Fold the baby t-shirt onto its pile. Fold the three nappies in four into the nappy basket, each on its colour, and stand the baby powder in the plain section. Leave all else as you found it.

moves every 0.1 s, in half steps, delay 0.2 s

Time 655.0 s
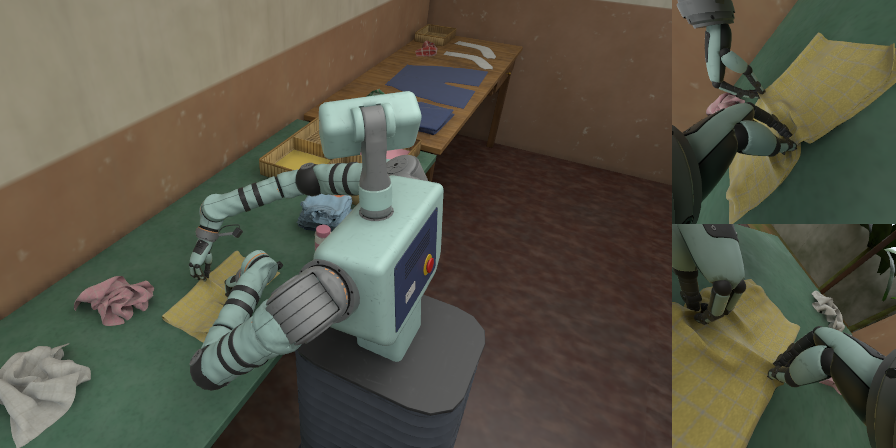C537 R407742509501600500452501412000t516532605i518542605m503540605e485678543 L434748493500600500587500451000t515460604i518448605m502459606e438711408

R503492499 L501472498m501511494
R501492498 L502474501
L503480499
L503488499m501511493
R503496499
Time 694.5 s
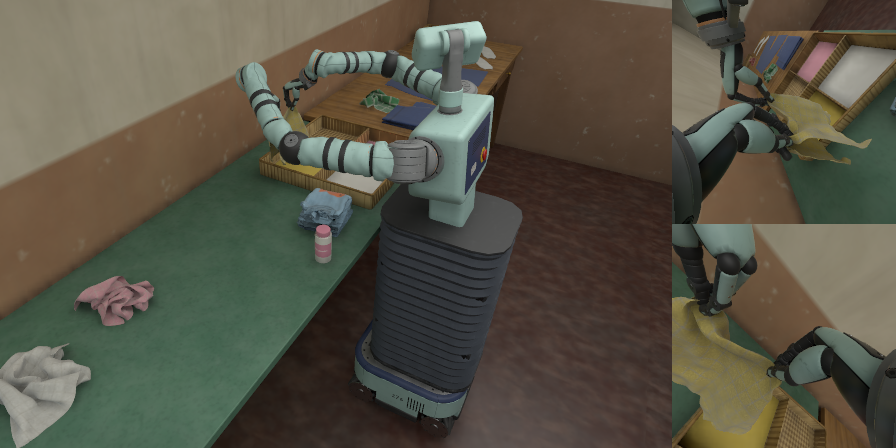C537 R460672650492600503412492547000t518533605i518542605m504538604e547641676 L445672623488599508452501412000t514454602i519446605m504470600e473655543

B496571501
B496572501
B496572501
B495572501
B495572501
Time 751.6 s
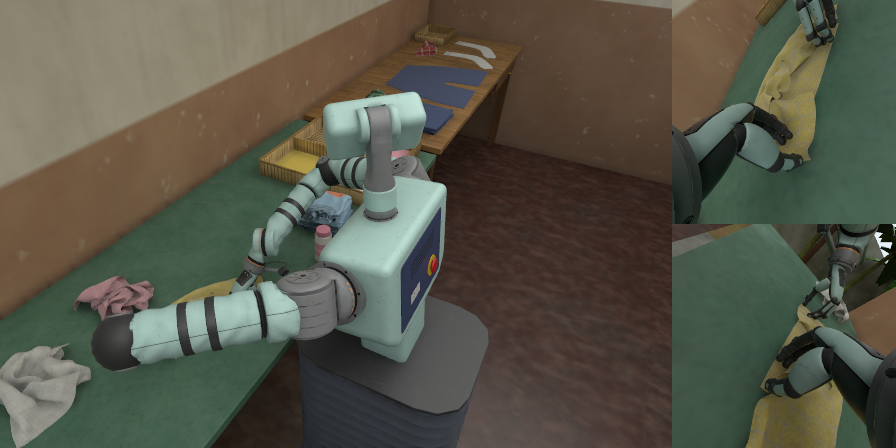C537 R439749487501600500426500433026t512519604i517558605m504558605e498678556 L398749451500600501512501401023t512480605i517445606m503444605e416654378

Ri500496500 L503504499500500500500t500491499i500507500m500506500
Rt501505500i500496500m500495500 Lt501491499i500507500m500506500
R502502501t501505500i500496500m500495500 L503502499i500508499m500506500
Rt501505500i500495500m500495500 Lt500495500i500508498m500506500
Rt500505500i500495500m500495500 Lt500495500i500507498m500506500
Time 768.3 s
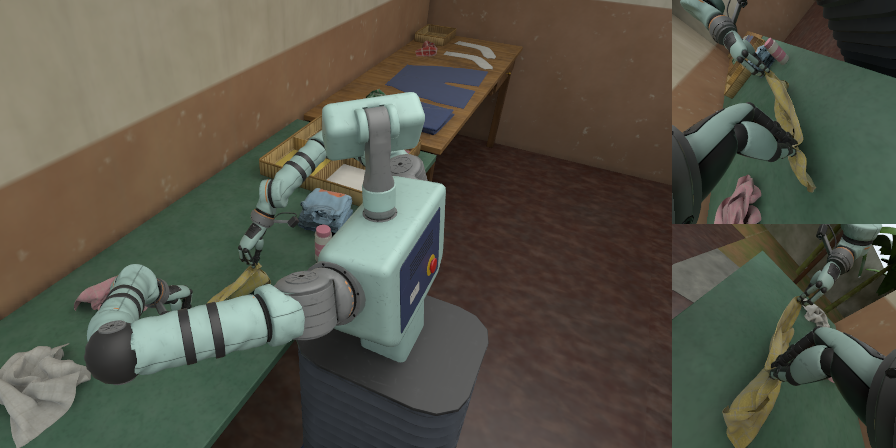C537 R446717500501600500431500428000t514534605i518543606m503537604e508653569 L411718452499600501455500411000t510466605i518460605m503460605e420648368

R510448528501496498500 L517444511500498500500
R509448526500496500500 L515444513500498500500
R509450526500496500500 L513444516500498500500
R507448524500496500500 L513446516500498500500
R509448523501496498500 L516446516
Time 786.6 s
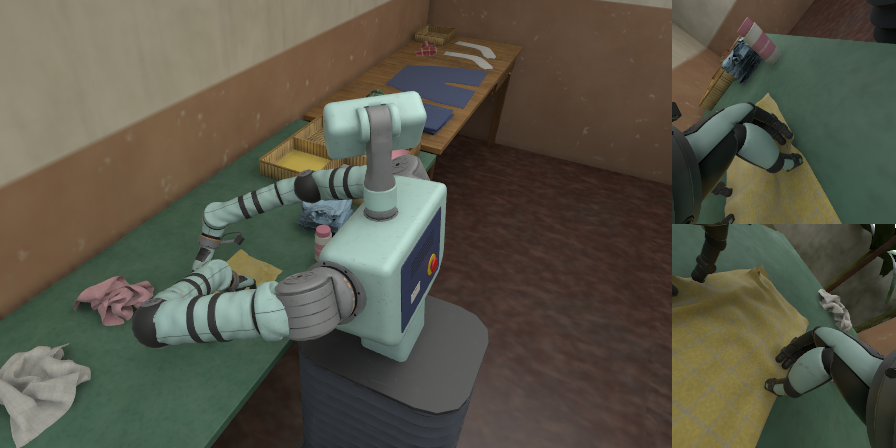C537 R407749509501600500454500411024t513519605i518556606m504555605e484681538 L441749492500600501453501412022t512479605i518445606m504444605e417675406

Rt500506500i500494500m500495500 Lt500494500i500507500m500505500
R503502499t500507500i500494500m500495500 Lt500494499i500507499m500505500
Rt500507500i500493500m500495500 L501502498t500494499i500508499m500505500
Rt500507500i500493500m500495500 Lt500494500i500507499m500505500
Rt500508499i500492499m500494500 L501504498i500506499m500505500
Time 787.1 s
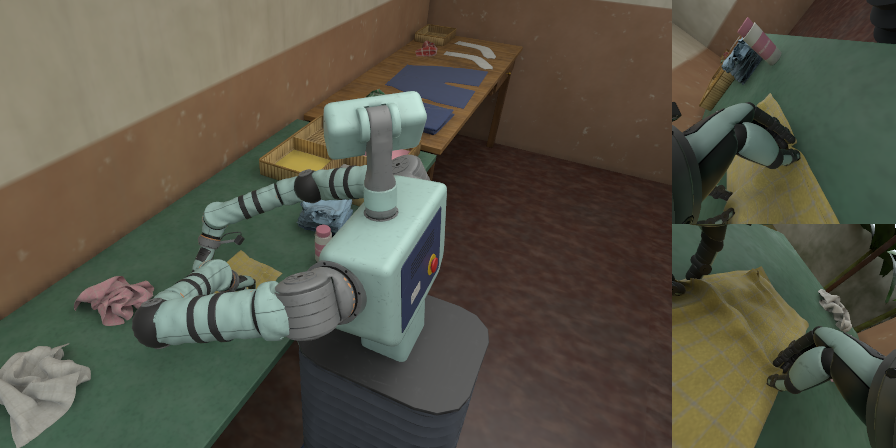C537 R407749509501600500454500411011t512525605i518548606m504549606e484681538 L441749492500600501453501412008t512473605i518453606m504451605e417675406

Rt500508499i500492498m500494500 Lt500495500i500506498m500505500
R503502499t500509499m500494499 L501504498t500499500m500505500
Rt501504499i500498499m500498499 Lt500500499m500506500
Rt501510497i499494498m500497498 L503502499t500498499m500504500
Rt502515495i498491496m500495497 Lt500492498i499500500m500501499
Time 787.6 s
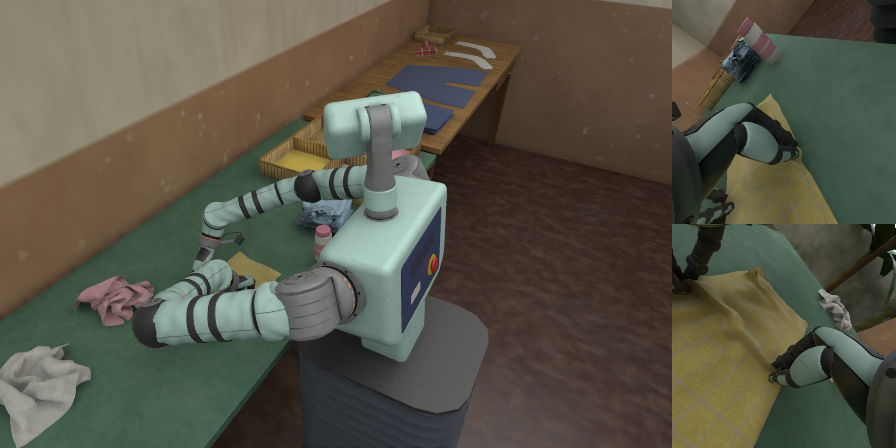C537 R407749509501600500454500411000t512529606i518542605m504542606e484680538 L441749492500600501453501412000t513470605i518461604m503458606e417675406

Rt502516495 L501502498t501487496i499502499m500501498
Lt501486496i499503499
hold
hold
R502496501 L501496498
R502490501t503522492i499486494m501492497 L501490498t501483493i499508496m501506497
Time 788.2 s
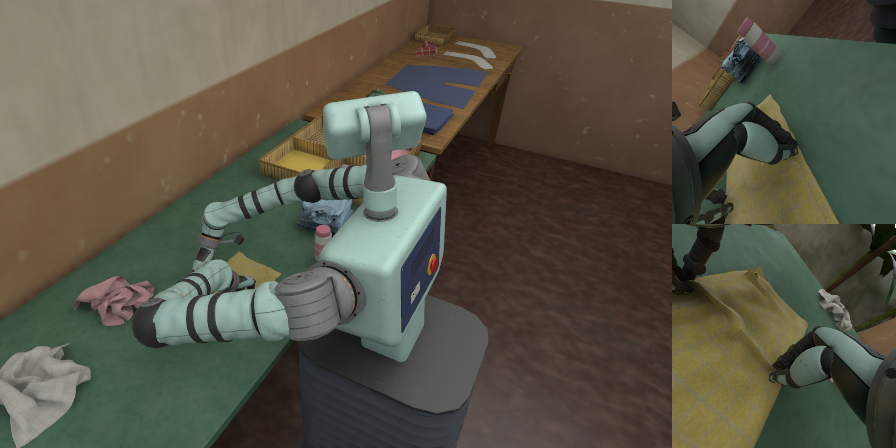C537 R407749509501600500454500411000t512530606i517542605m503542606e484680538 L441749492500600501453501412000t513466604i517461605m503458605e417675406

R502482501t504531486i498480490m501489495 L503480499t503475487i498515492m501509495
R503474499t505534483i498479488m501488493 L504472498t504472485i498517490m501510494
R504470498 L504470498i498517491
R506470499 L503470499m502510495
R504472498 L503472499498498499500
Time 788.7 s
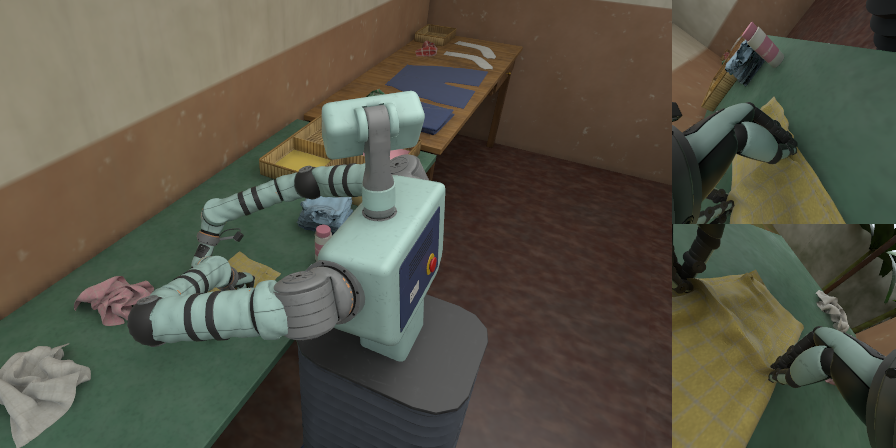C537 R407745509501600500454500411000t513530606i518540605m504542606e484679540 L440745492500600501453501412000t513465604i518461604m503457605e417673405

R503472499 L503474499
R503478499 L503480499
R503484499 L503486499
R503490499
hold
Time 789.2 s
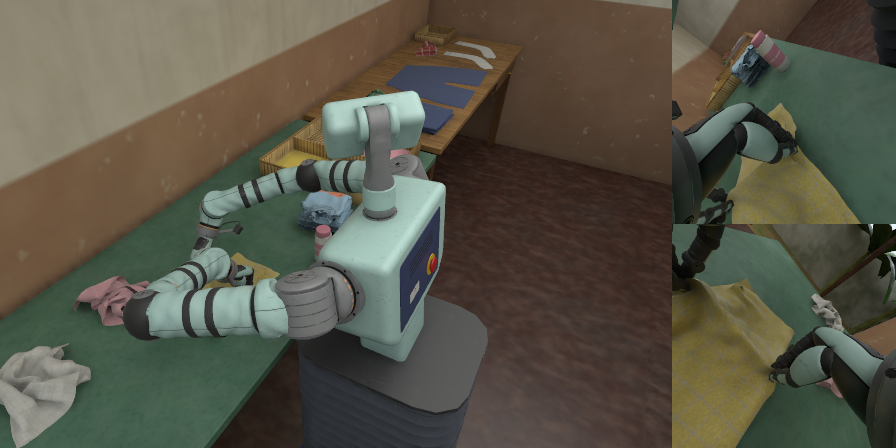C537 R407739509501600500454500411000t513531606i518541605m504542606e485675543 L441739492500600501453501412000t514465604i518460605m505457605e416668405

hold
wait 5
R503488499 L503488499
R504476498 L503476499
R502468497 L503468502
R502462497502498501500 L503462502
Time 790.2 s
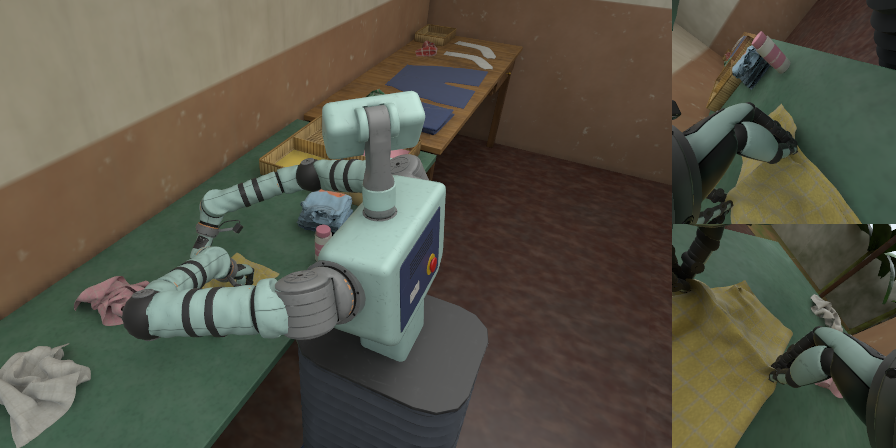C537 R407738509501600500454500411000t513531606i518541605m504543606e485674544 L441738492500600501453501412000t514465604i518460605m505457606e415668405

R501460498 L502458501
R502460501 L500458500
R503456499 L500460500500502500500
R503456499e495472504 L500460500
R501456498e493470503 L502460501
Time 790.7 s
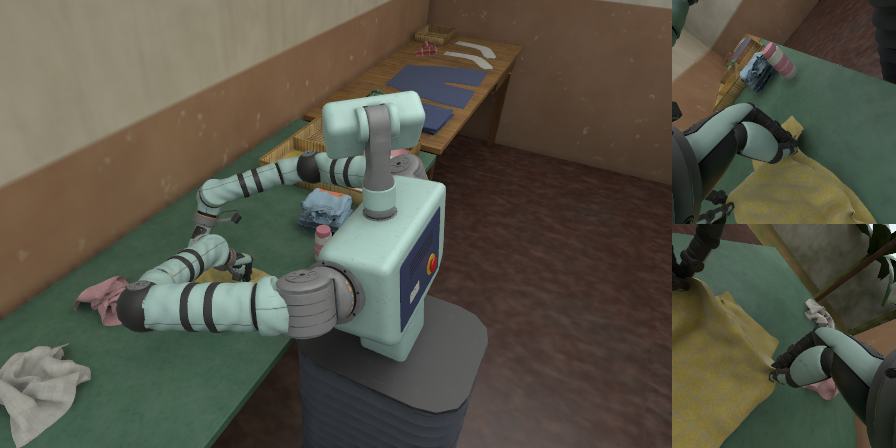C537 R407729509500600501454501411000t513531606i518541605m504543606e485669547 L441728493500600501453501412000t514465604i518460605m505457606e414661404

R501456498 L502458501
R503458499 L500458500
R502456501 L497458501
R499458502 L497460501
R497458501 L499458502
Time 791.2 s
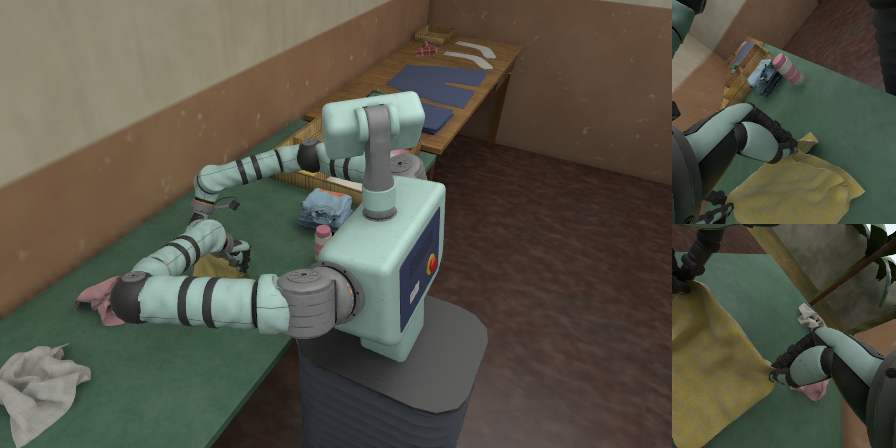C537 R407717509500600501454501411000t513531606i518541605m504543606e485662549 L440717493500600501453501412000t514465604i518460605m505457606e414655404

R497458501 L496458502
R496458502501500498500 L496458502
R496460502 L496460502
R496462502 L496460502
R495460504 L496460502e502476501
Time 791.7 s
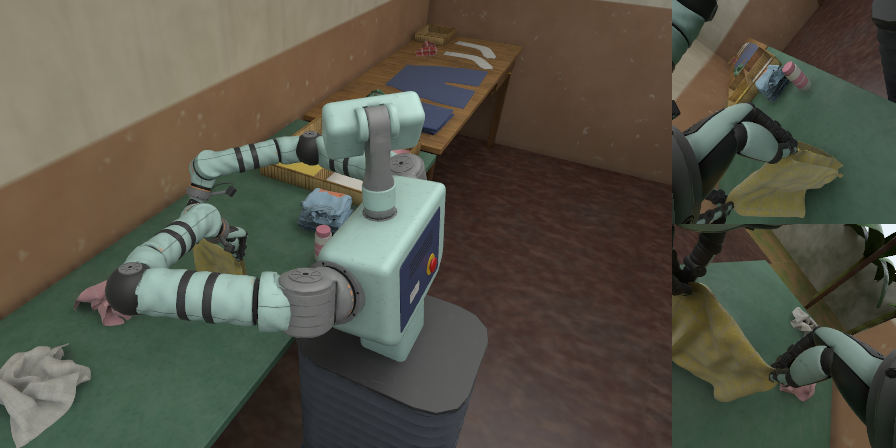C537 R406706510501600501454501411000t513531606i518541605m504543606e485656549 L439707494500600501453501412000t514465604i518460605m505457606e413649403

R495458504 L496458502
R498460503 L496458502
R498460503 L495460504
R495458504 L495460504
R494458501 L495458504
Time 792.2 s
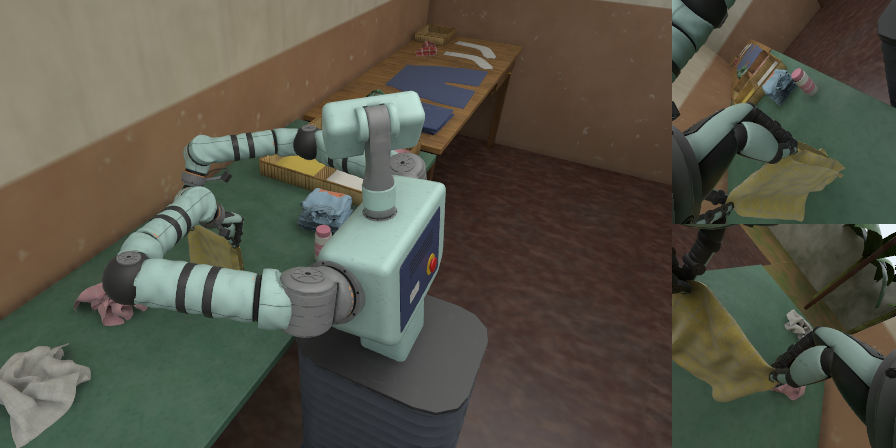C537 R404696511501600501454501411000t513531606i518541605m504543606e484651548 L437696494500600501453501412000t514465604i518460605m505457606e414642403

R494458501 L496458502
R495460504 L495460504
R498468503 L495468504
R499478502 L499478502
R500486500 L500488500
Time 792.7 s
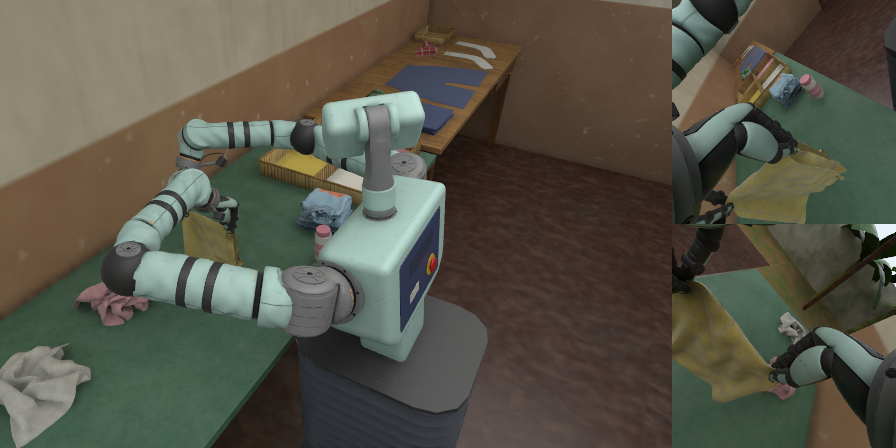C537 R402686512501600501454501411000t513531606i518541605m504543606e482646545 L435685496500600501453501412000t514465604i518460605m505457606e415638403

hold
hold
hold
hold
hold
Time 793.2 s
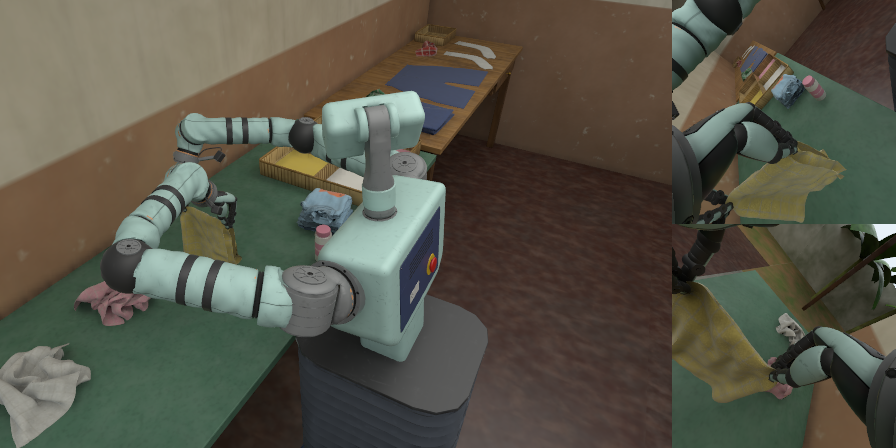C537 R401683512501600501454501411000t513531606i518541605m504543606e481644544 L434683496500600501453501412000t514465604i518460605m505457606e415636403

R506498499
hold
hold
hold
hold
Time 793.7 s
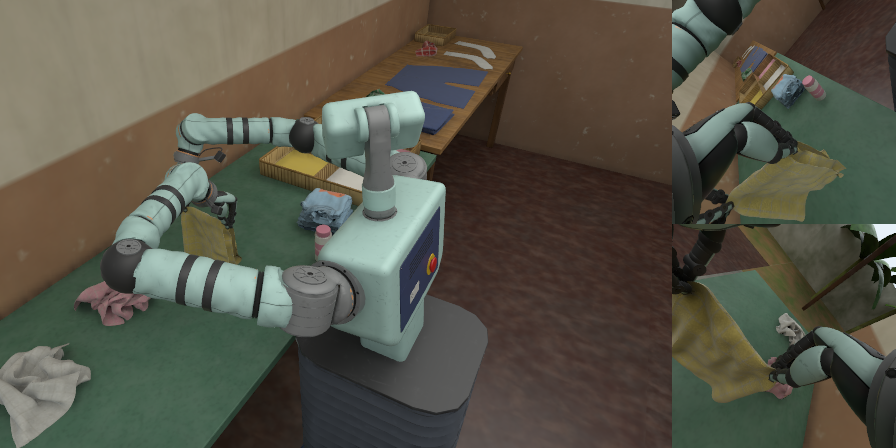C537 R401683512501600501454501411000t513531606i518541605m504543606e482644544 L434683496500600501453501412000t514465604i518460605m505457606e415636403

R505496503501502506500 L505496503502498501500
R504494508503506509500 L506494509
R505490513504508512500 L506490516502496504500
R506490519506510516500 L505486518501494506500
R505490521508510517500 L504488519502496504500
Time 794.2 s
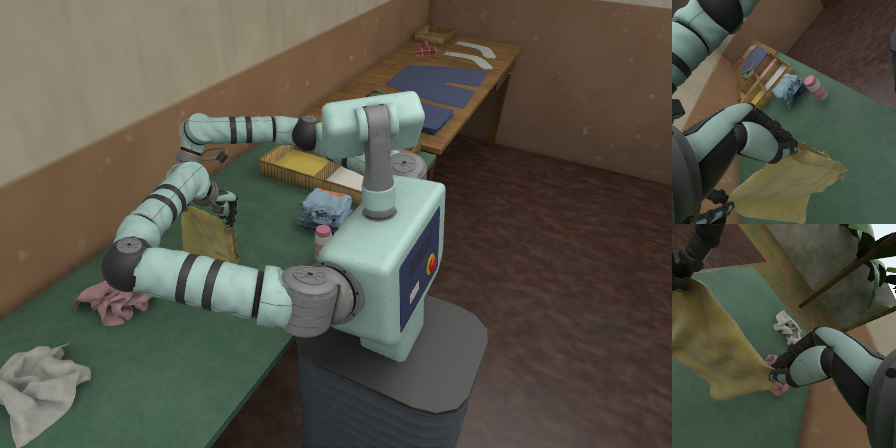C537 R401683514496600503452501412000t513531606i518541605m504543606e483644547 L434682497500600501454501411000t514465604i518460605m505457606e415636404

R506490519506510516500 L504490519504496505500
R505490518506512516500 L505490518504494505500
R505490518508512517500 L505488518502494504500
R505490521508510517500 L505488518502496504500
R505490521506510516500 L505490518502496504500
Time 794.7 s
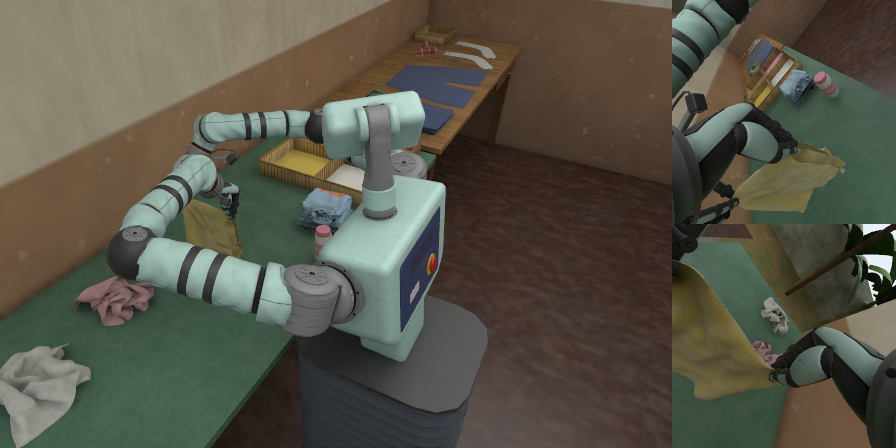C537 R401680519481598510443497418000t512531606i518541605m504543606e491643555 L435680503495600503458501409000t514465604i518460605m505457606e416634408

R503490514505508513500 L503492514502496504500m499511494
R502494508503506509500 L503494509
hold
L501496498
R502496497
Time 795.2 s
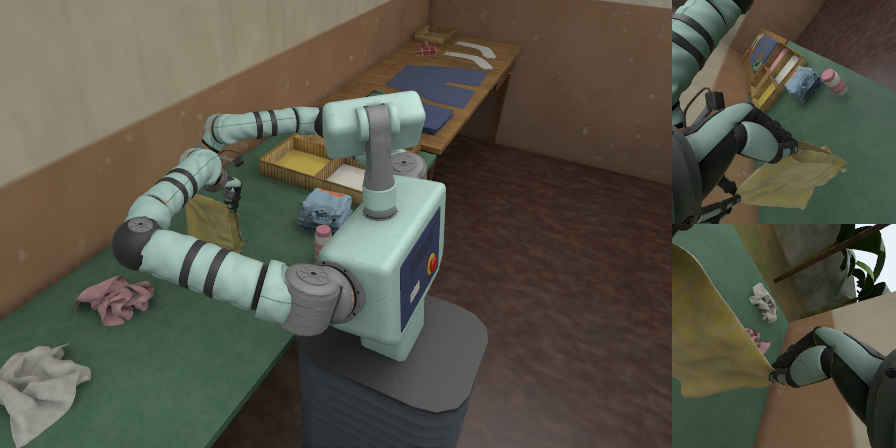C537 R401679524470594516437494422000t512531606i518540605m504543606e496642560 L435679508492600504461501408000t515465604i518460605m507457606e417632412

L502496497
hold
hold
R501498498
hold
